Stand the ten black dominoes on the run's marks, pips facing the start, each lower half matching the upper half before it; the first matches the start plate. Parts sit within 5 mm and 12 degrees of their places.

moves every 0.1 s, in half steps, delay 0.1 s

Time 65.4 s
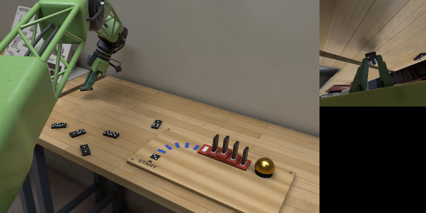C528 R431635541455587482538500408023e455534446

hold
hold
hold
hold
hold
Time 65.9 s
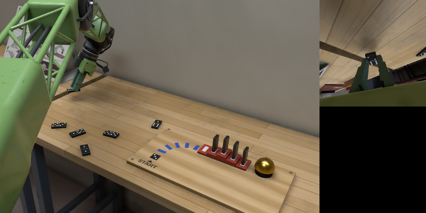C528 R422635538456588480542500409023e450533444

hold
R505500497499502497500
R514500490495504494500
R538496472490508484500
R564494455483514474500
R589490438476520463500
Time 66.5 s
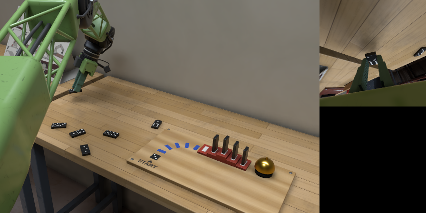C528 R428634533462590477538493408023e452528442

R604490428474522456500
R611486422475524452500
R611482420478524451500
R611484420480522450500
R611484422483522448500
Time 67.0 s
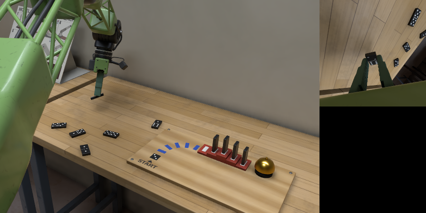C528 R456631514492593463507464407023e457512437

R611482422485522447500
R611482422489520448500
R611484422492518447500
R613486420493516448500
R611490422495514448500
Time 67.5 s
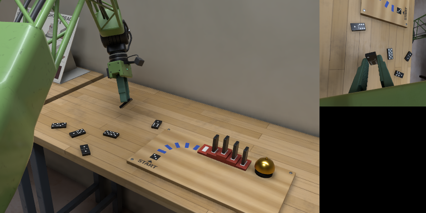C528 R483627494522585453474459413023e462503433

R611490422497512449500
R611494422499508451500
R611494422500506452500
R608496423504504453500
R608498423506500456500
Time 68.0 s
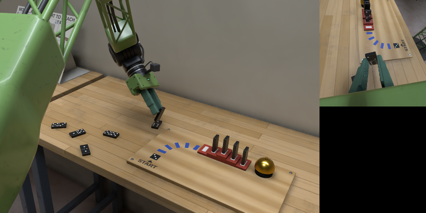C528 R515625471555566448448478417023e472496428

R608502423506498460500
R603508428507496464500
R584518440504496474500
R563526455503498484500
R540530473
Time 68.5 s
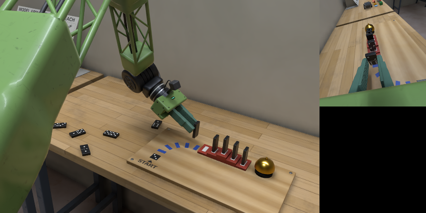C528 R541627453573549452446498416023e483496426

R521528486
R508520494
R503514499
R500508500
R500504500
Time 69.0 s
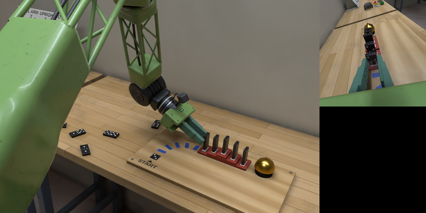C528 R545633450574548453446500416023e486500428

hold
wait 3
R498500499
hold
hold
hold
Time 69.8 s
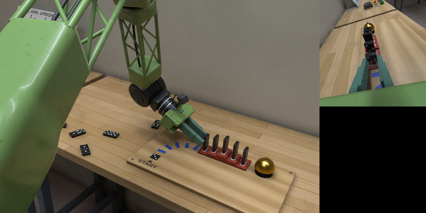C528 R545633450574548453446500416023e486500428

R500500500500500500519
hold
hold
hold
hold
hold
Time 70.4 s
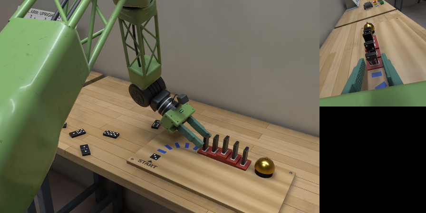C528 R545633450574548453446500416043e486500428

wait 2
R497500501
R494496505
R481488513
R468482521504500501500
R452482531517508512500
R442484538535516523500
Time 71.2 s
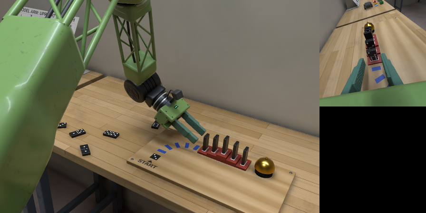C528 R538630454571553454445502417043e481496427

R442492543550524533500
R447504548561528538500
R452508552567532540500
R450506551567536540500
R452506554563538539500
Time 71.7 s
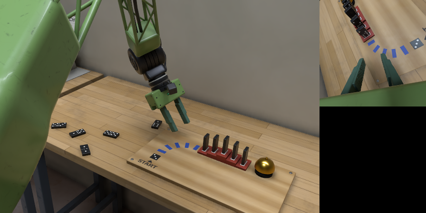C528 R524631467539590479421520442043e484479416

R453508556562540536500
R455512557561544532500
R459510556560546529500
R459510556557546526500
R463510551552542523500
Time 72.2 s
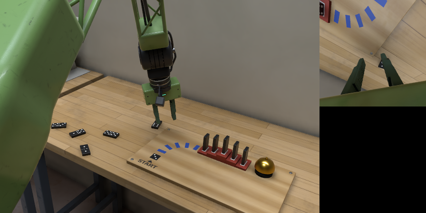C528 R512633482513597522402516489043e488473410

R475508534535528515500
R489504515517514507500
R494502505510506503500
R497504503506504502500
R499502504504506499500
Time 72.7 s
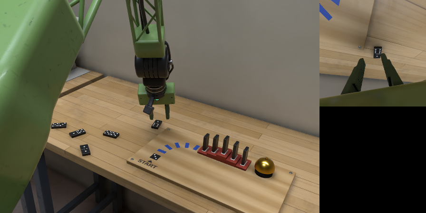C528 R509634487510592537401509506043e488474411

R499500504504506499500
R498502506506506500500
R496502507506506500500
R496502505504506499500
R496500505504506499500
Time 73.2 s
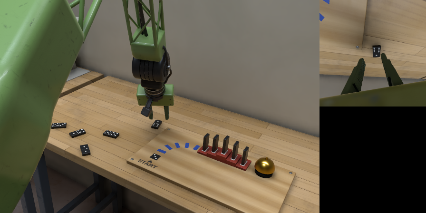C528 R508634488512591541401508512043e487474411

R496500505506506502500
R496500505506504502500
R499500504506504502500
R498500506506506502500
R498500506506506502500
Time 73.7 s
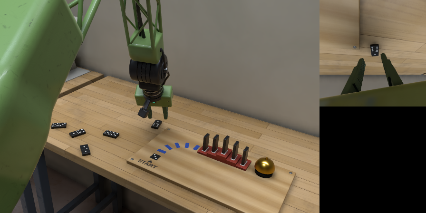C528 R507635490513589545402505517043e486475412

R496500505506504502500
R498502508508508500500
R496502513516516501500
R496502513518520502500
R500500508512514502500
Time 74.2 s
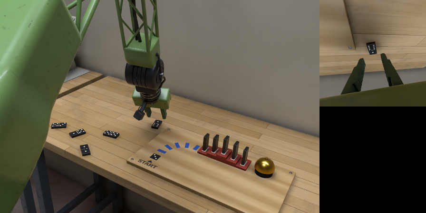C528 R506635492516584552404502526043e485476413

R501500504506506502500
hold
R500500500
hold
hold
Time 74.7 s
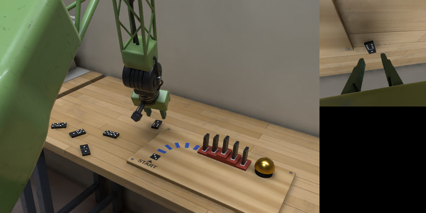C528 R507635493518582554405500531043e484477414

R500514500500500500491
R500528500502500501500
R500534500
R500530500
R500524500
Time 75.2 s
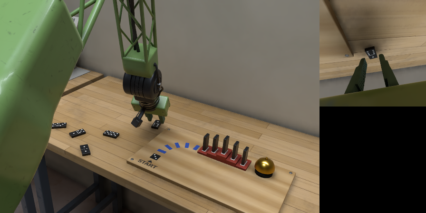C528 R507641493517582555405500531034e485481417

R500520500
R500510500
R500504500
R500502500500500500481
hold
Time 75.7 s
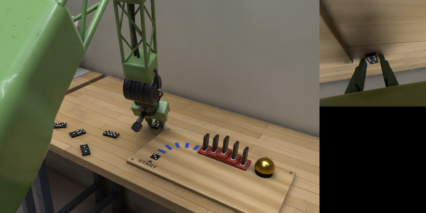C528 R507644493517582555405500531031e486484418

hold
hold
R500498500
R500490500
R500482500
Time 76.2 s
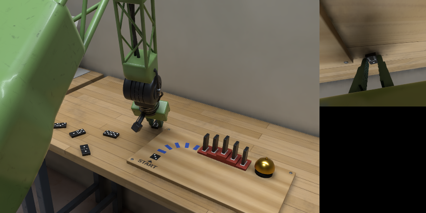C528 R507643493517582555405500531023e486483418

R498470499
R500464500
R500468500
R500476500
R500488500
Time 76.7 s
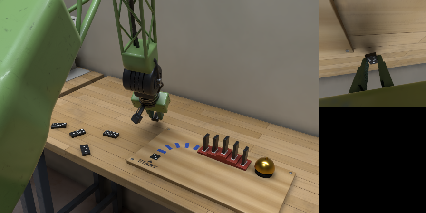C528 R506635493517582555405500531023e485477414

hold
hold
hold
R501500498498498499500
R499498496494492498500
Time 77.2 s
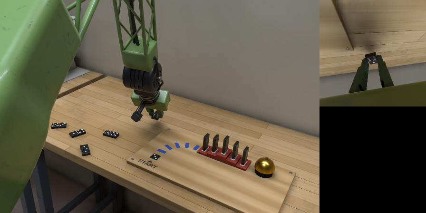C528 R506635493517582555405500531023e485477414

R502494488484482497500
R506492481476476497500
R507492483480480496500
R503496490489488496500
R502498494492492498500
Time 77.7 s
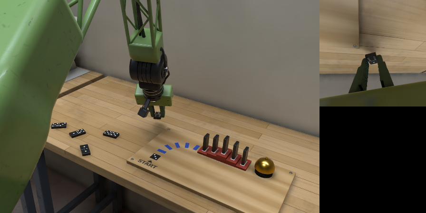C528 R507633489512589544401506514023e486474411

R504498495492494498500
R504496493492494498500
R504498493492494498500
R504500493494494498500
R500498494494494500500
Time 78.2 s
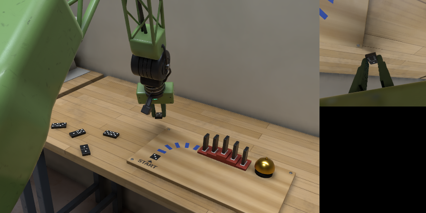C528 R509633488511591540401509508023e487473410

R497498495494494500500
R502498494494494498500
R504498493492494498500
R506496494493494496500
R506496494493494496500
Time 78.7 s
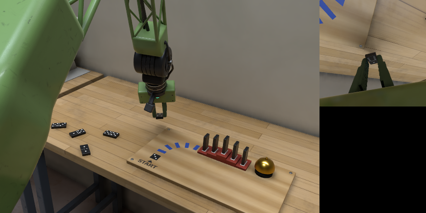C528 R509632486510593534401510501023e488472410

R506498494493494496500
R505496491491492495500
R514490477476478490500
R528484458457462482500
R538480447447456475500
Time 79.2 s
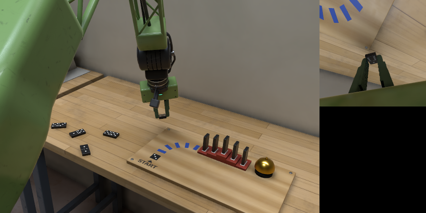C528 R513630480513597518403517481023e487471409

R543482444443454469500
R545486445439456466500
R544492447436458465500
R544498447434460464500
R546502447432462462500
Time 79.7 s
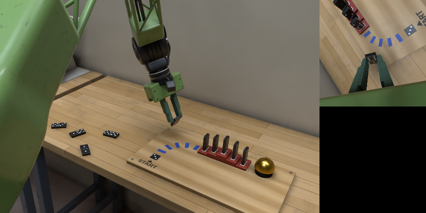C528 R524627466542588476426517435023e483478415

R551506451433464460500
R554512454437470461500
R547522463458480472500
R538530474481490486500
R524528483
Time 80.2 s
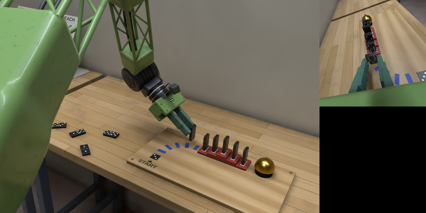C528 R537631455569558456446501416023e481494426

R511524491498500499500
R502516494
R501510498
hold
hold
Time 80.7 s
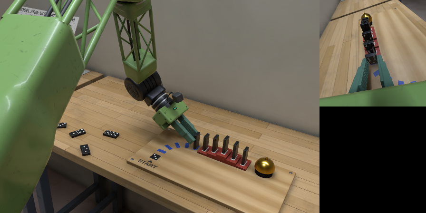C528 R538635454569557456446501416023e483497427

R500500500
hold
hold
R500500500500500500519
hold
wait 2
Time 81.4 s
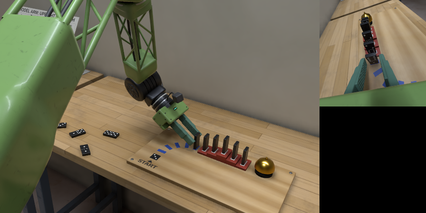C528 R538635454569557456446501416042e483498427

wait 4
R497498501
R492494504
R482484511
R465476518
R433474519504508501500
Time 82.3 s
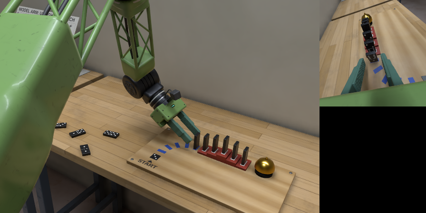C528 R536633455569557456446501416043e481497427

R403476514505516504500
R380488500506522506500
R370500488508528507500
R364508484508532507500
R362510484508532507500
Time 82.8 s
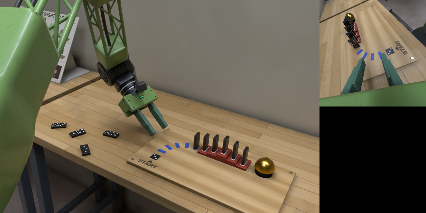C528 R503630456556564447429503429043e462492427

R361512481506532508500
R362512479506534508500
R365514483504534508500
R371512484504532508500
R393512487502526507500
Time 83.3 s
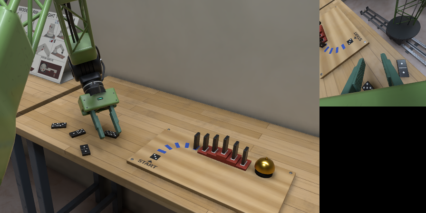C528 R467633451536569437412502452043e446492428

R419508489503520505500
R448506492501514503500
R468502494499510502500
R486502498
hold
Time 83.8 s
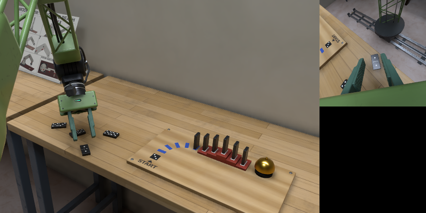C528 R453634450527570434407500463043e441493428

R498500499
hold
hold
hold
R502512501502500501491
R503524499
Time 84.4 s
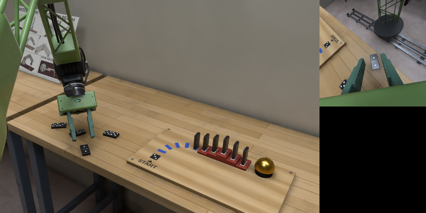C528 R453635450526571435407500463042e441493428

R501532498
R500532500
R500526500
R500518500
R500510500
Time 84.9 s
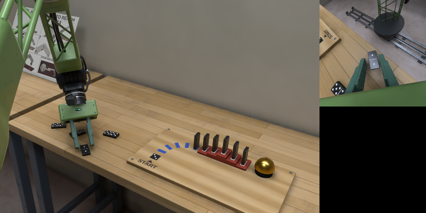C528 R453642449526571435407500463034e440498431

hold
hold
R500500500500500500481
hold
hold
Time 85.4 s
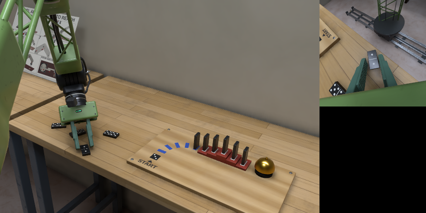C528 R453643449526571435407500463024e440499431

hold
hold
R500492500
R500482500
R500470500
R500462500
